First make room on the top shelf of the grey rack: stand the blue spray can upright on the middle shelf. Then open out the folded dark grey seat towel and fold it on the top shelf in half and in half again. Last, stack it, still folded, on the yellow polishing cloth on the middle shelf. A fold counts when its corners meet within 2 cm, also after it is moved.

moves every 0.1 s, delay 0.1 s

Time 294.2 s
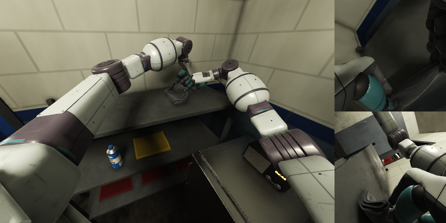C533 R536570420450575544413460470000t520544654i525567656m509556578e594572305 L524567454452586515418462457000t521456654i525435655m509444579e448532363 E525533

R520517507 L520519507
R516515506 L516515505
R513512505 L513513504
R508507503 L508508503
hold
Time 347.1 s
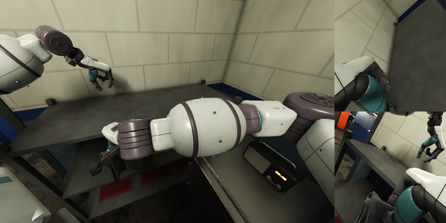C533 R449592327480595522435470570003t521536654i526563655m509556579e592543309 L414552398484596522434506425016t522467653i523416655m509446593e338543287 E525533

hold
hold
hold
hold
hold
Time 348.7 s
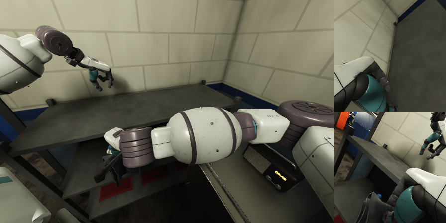C533 R449601327479595523436469570003t521536654i526564655m509556579e592550309 L414552398484596522434506425016t522467653i523416655m509446593e338543287 E525533

R499550500501500501500e500543495
R501548503502500502500e502541493
R503546508502501502500e504537490
R509539517503503502500e508535488
R514529527504506503500e512530486
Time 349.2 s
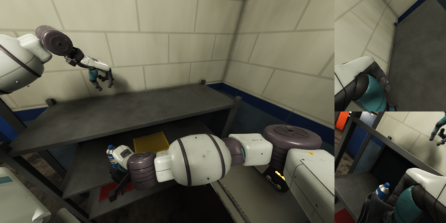C533 R449627328478594525437466570003t521536654i526564655m509556579e593571306 L414553398484596522434506425016t522467653i523416655m509446593e338543287 E525533

R519519533504507504500e515523486
R520508537505507504500e515516487
R521502539505508503500e513511489
R521502539505508503500e511511490
R520502539505507503500e510511490
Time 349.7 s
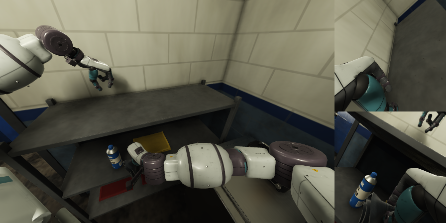C533 R458636346477591535448458574003t520536654i526564655m509556579e600582299 L414552398484596522434506425016t522467653i523416655m509446593e338543287 E525533

R520502539505507503500e508511491
R520502540505508503500e505512492
R518503539506508503500e502514493
R515503538506506503500e500515494
R511503536506505503500e497515495
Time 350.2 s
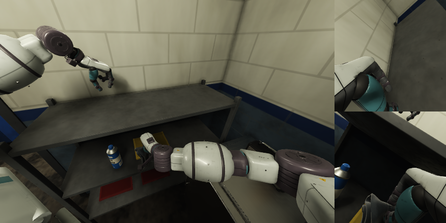C533 R469637368478586545461450577003t519536654i526564655m509556579e603587295 L414553398484596522434506425016t522467653i523416655m509446593e338543287 E525533

R508505535507505503500e494516496
R506505534507504503500e491517497
R504505534507504503500e489518497
R502504533507504503500e487518498
R501504528506503503500
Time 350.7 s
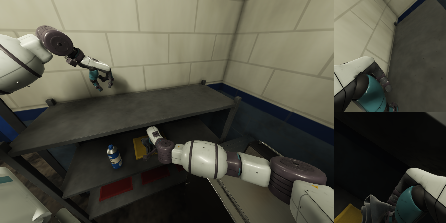C533 R474639387478580556470440574002t519537653i526564655m509556579e600594294 L414553398484596522434506425016t522467653i523416655m509446593e338543287 E525533

R501504521505502502500
R501502512
hold
hold
hold
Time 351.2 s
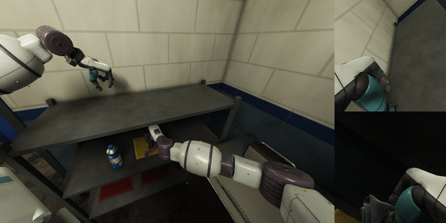C533 R474641397478576561474435571002t518537653i526564655m509556579e596600293 L414553398484596522434506425016t522467653i523416655m509446593e338543287 E525533

hold
hold
R499499500
hold
hold
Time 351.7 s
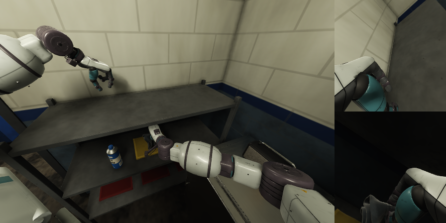C533 R474641397478576561474435571002t518537653i526564655m509556579e596600293 L414553398484596522434506425016t522467653i523416655m509446593e338543287 E525533

hold
hold
hold
hold
hold
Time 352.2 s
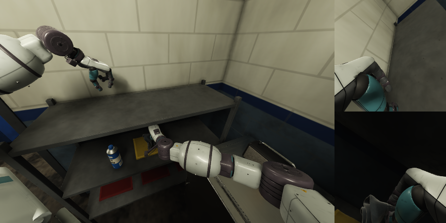C533 R474640397478576561474435571002t518537653i526564655m509556579e596600293 L415553398484596522434506425016t522467653i523416655m509446593e338543287 E525533

hold
hold
hold
hold
hold
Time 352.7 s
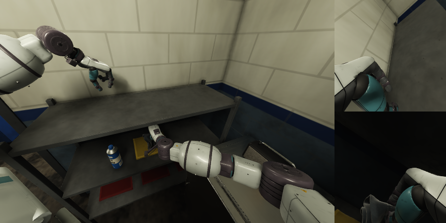C533 R474640397478576561474435571002t518537653i526564655m509556579e596600293 L415553398484596522434506425016t522467653i523416655m509446593e338543287 E525533

hold
hold
hold
hold
hold
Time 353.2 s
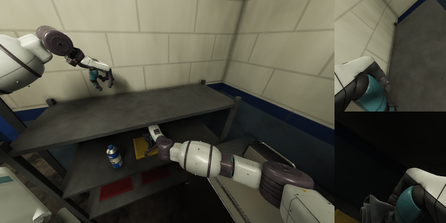C533 R474640397478576561474435571002t518537653i526564655m509556579e596600293 L415553398484596522434506425016t522467653i523416655m509446593e338543287 E525533

R498509502500501500500
R496518503499503500500e488509501
R493525505498503499500
R493523508499503499500
R492524509498503499500
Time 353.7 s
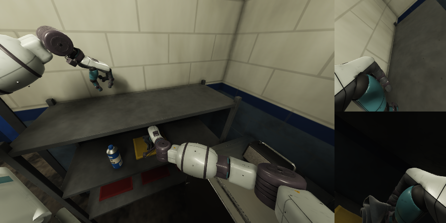C533 R473647398480577561476436573002t518537653i526564655m509556579e592603294 L415552398484596522434506425016t522467653i523416655m509446593e338543287 E525533

R492523511e481508504
R491520514499501500500
R491520515498501500500
R491518513
R493514511499501499500e483510499
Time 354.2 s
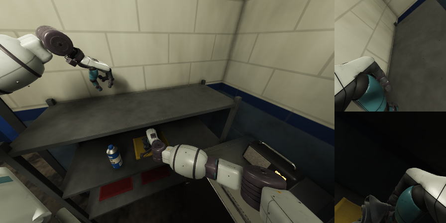C533 R468659404483579559478439576002t518537653i526563655m509556579e581608295 L414552398484596522434506425016t522467653i523416655m509446593e338543287 E525533

R496508506e490508498
Re497504499
hold
hold
hold
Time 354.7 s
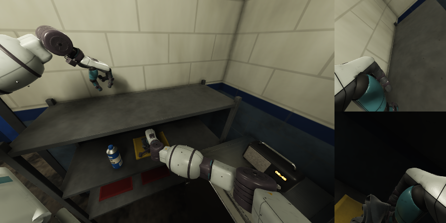C533 R466663407484580558478440577002t518537653i526563655m509556579e576610295 L414552398484596522434506425016t522467653i523416655m509446593e338543287 E525533

hold
hold
R503491494499499501500
R506481487497498501500
R510475483496498502500e525481502
R510475480495498502500
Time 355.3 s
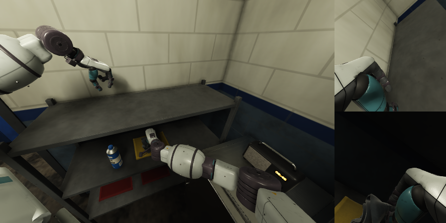C533 R468659404482581556478441578002t518537653i526563655m509556579e581608295 L414552398484596522434506425016t522467653i523416655m509446593e338543287 E525533

R511476478494498502500
R512478477493497502500
R515481476492497502500e529476500
R517483475491497501500
R517485474490497501500
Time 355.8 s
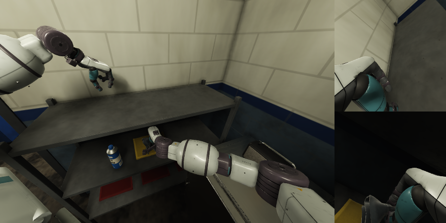C533 R473647393477585547477448583002t518537653i526563655m509556579e595598294 L414553398484596522434506425016t522467653i523416655m509446593e338543287 E525533

R516487474491497501500
R515489478492498501500e522477497
R512492482493498501500
R506494490
hold
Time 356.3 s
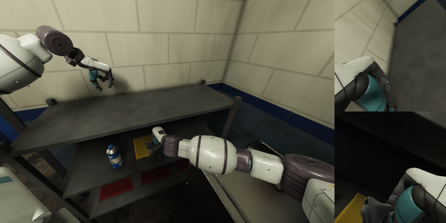C533 R481640380473590534475460588002t518536654i526563655m509556579e608587292 L414552398484596522434506425016t522467653i523416655m509446593e338543287 E525533

hold
R500500501
hold
R501500500499500500500
hold
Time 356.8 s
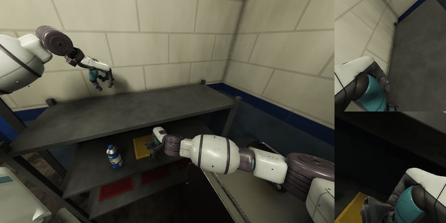C533 R482640379473591532474461588002t518536654i526563655m509556579e609587292 L415553398484596522434506425016t522467653i523416655m509446593e338543287 E525533

hold
hold
hold
hold
hold
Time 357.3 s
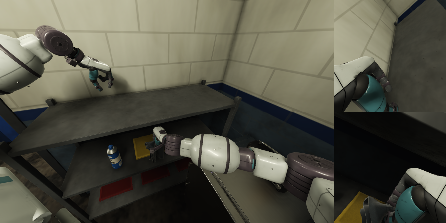C533 R482640379473591532474462589002t518536654i526563655m509556579e609586292 L414553398484596522434506425016t522467653i523416655m509446593e338543287 E525533

hold
hold
hold
hold
hold
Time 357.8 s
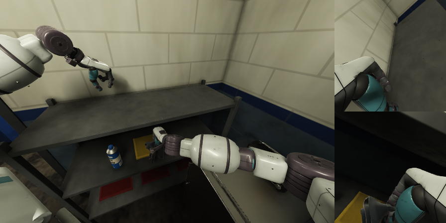C533 R482640379473591532474461589002t518536654i526563655m509556579e609586292 L414552398484596522434506425016t522467653i523416655m509446593e338543287 E525533

hold
hold
hold
hold
hold
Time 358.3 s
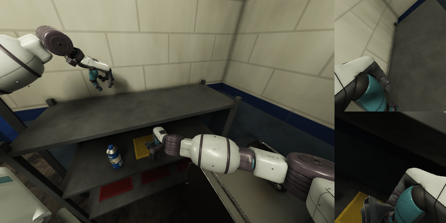C533 R482640379473591532474461589002t518536654i526563655m509556579e609586292 L414552398484596522434506425016t522467653i523416655m509446593e338543287 E525533

hold
hold
hold
hold
hold
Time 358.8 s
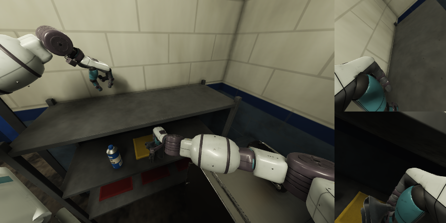C533 R482640379473591532474461589002t518536654i526563655m509556579e609586292 L414552398484596522434506425016t522467653i523416655m509446593e338543287 E525533

hold
hold
R501502501500504499500
R502504503500508498500
R501507504500512497500
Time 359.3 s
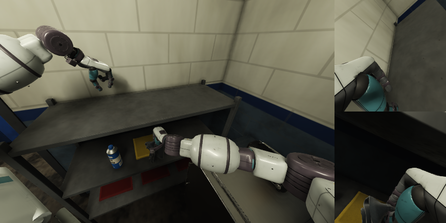C533 R482640379474591532476462589002t518536654i526563655m509556579e608587292 L414552398484596522434506425016t522467653i523416655m509446593e338543287 E525533

R502508507500515496500e480512507
R500510508500516496500e476512508
R496510510500514497500e474512508
R492515512500511497500e472513508
R489518514501508497500e471513508
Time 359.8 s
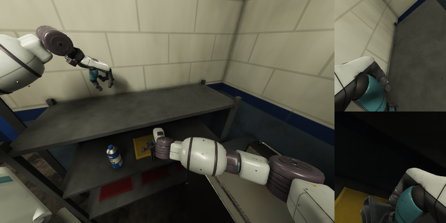C533 R483645383487592537496463593002t516537653i526562655m509556579e598594295 L415552398484596522434506425016t522467653i523416655m509446593e338543287 E525533

R487519516502506497500e471512508
R486518517502505498500e471511508
R486518517502503498500e473509507
R486516517502500498500t508532489
R486515518503498499500e478514499
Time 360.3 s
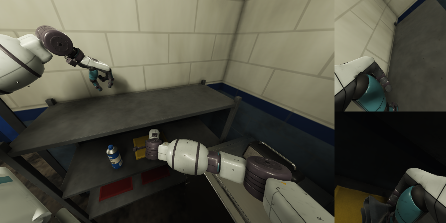C533 R476655392495592540505461592002t516537653i526562654m509556579e583600299 L414553398484596522434506425016t522467653i523416655m509446593e338543287 E525533

R485515518503498499500e478523494
R485516518503498499500e477527491
R485516517503497499500e477526490
R487513516503497499500e479524489
R490511513503498499500e481521490
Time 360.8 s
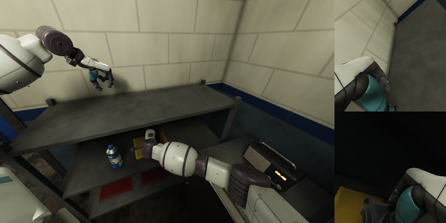C533 R469663401496590543500457590002t516537653i526562655m509556579e571610297 L414552398484596522434506425016t522467653i523416655m509446593e338543287 E525533

R494507507e489514493
hold
hold
hold
R500500500
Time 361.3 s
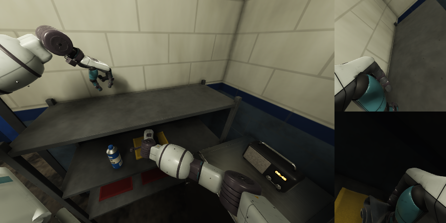C533 R466666405496589545499455589002t516537653i526562655m509556579e566616294 L414552398484596522434506425016t522467653i523416655m509446593e338543287 E525533

hold
hold
R498504507500497500500
R495508514500494499500
R494510517501493498500
R493510517500493498500
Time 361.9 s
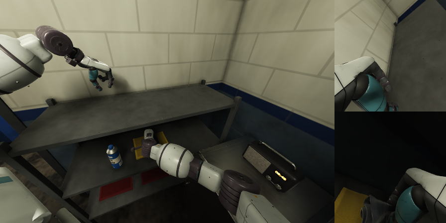C533 R465668408495589545495455589002t516537653i526562655m509556579e564615295 L414552398484596522434506425016t522467653i523416655m509446593e338543287 E525533

R494510517499493498500
R495509518498492499500
R495509518496491499500
R495507519495491499500
R496505516496492499500e488489507
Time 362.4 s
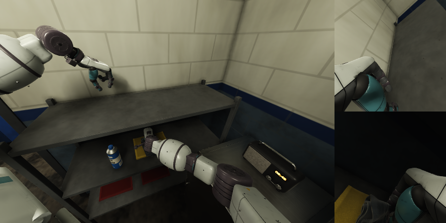C533 R462673417492591541481458589002t517537653i526563655m509556579e558610299 L414552398484596522434506425016t522467653i523416655m509446593e338543287 E525533

R497504512497494500500e489495504
R498502506e494499502
Re498499501
R501500500
hold
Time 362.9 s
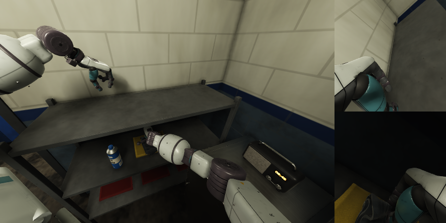C533 R460675422489593536473462589002t518536654i526563655m509556579e554607302 L414553398484596522434506425016t522467653i523416655m509446593e338543287 E525533

hold
hold
hold
R502497495503499501500
R504493490507498502500
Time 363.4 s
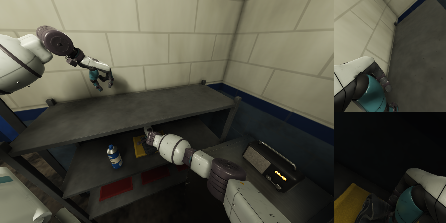C533 R461675422489592537473462589002t518536653i526563655m509556579e554607302 L415553398484596522434506425016t522467653i523416655m509446593e338543287 E525533

R506489485511497503500
R507486482513497505500
R508486481514497505500
R508487481514497505500
R508487481515497506500e519532469
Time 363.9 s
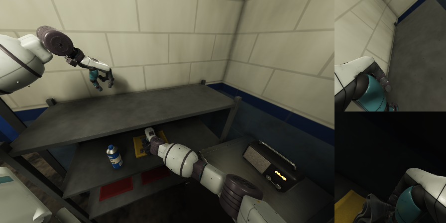C533 R463668415481582554472443577002t517537653i526563655m509556579e566618292 L415553398484596522434506425016t522467653i523416655m509446593e338543287 E525533

R508488480516497507500e515534465
R508489481516497506500e510533464
R508489483515497506500e503533463
R506491487512498505500e498528467
R504495490508498503500
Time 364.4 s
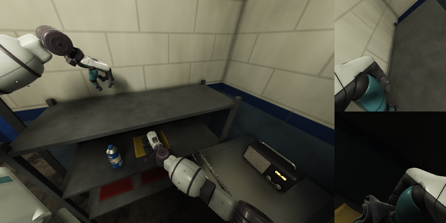C533 R467661406471564571476423559001t517538653i526564655m509556579e573634275 L414552398484596522434506425016t522467653i523416655m509446593e338543287 E525533

R502497495505499502500
hold
hold
hold
hold
hold
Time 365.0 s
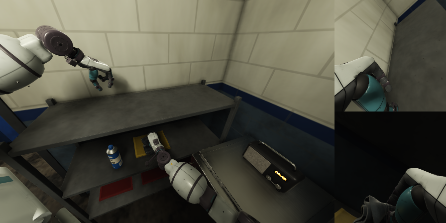C533 R468660404469559574477419554001t517538653i526564655m509556579e572640269 L415552398484596522434506425016t522467653i523416655m509446593e338543287 E525533

R500500500
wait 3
R497505507498500499500
R494510515495500497500
R492512519493501497500
R492513519493501497500e494475530
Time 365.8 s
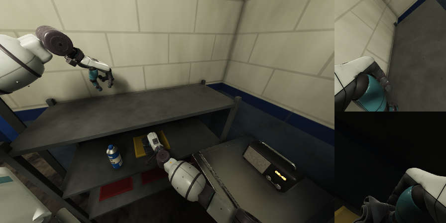C533 R466663407470562572476422557001t517538653i526564655m509556579e570638272 L414552398484596522434506425016t522467653i523416655m509446593e338543287 E525533

R491514518492500497500e496469534
R493512520492500496500e493470532
R493514518491500496500
R492513518491500496500
R493511517492500496500
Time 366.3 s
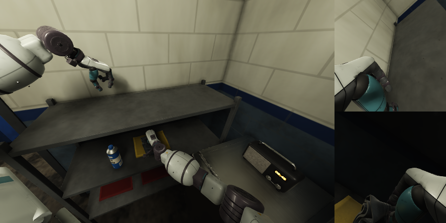C533 R463671416474573563472432568001t517538653i526563655m509556579e565625287 L415553398484596522434506425016t522467653i523416655m509446593e338543287 E525533

R494510514493500497500
R497506508e490491509
R499501503498500499500e496497502
hold
hold
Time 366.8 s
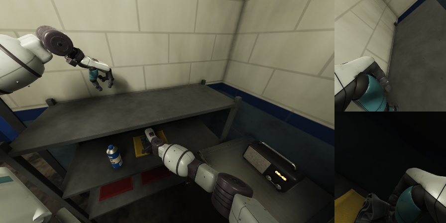C533 R461675422477580556470440574001t517537653i526563655m509556579e559618293 L415553398484596522434506425016t522467653i523416655m509446593e338543287 E525533

hold
R499500501t507531490
R499498503t506522493i503483492m500499503
R499497504t505504498i499506499m500500507
R499497503t503492500i495521501m500497510
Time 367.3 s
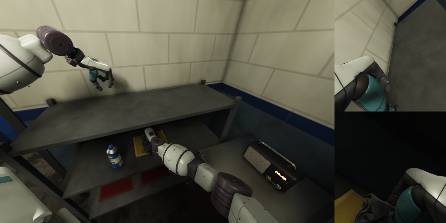C533 R460674423478580556470440574001t519537653i530564655m509555580e558618294 L415553398484596522434506425016t522467653i523416655m509446593e338543287 E525533

R499498503t502489500i491526500m500499510
R499497503t503489500i494521498m500500507
R499497503t501495500i498509498m500500503
R499497503t500499500i500500499m500501502
R499498503i500497501
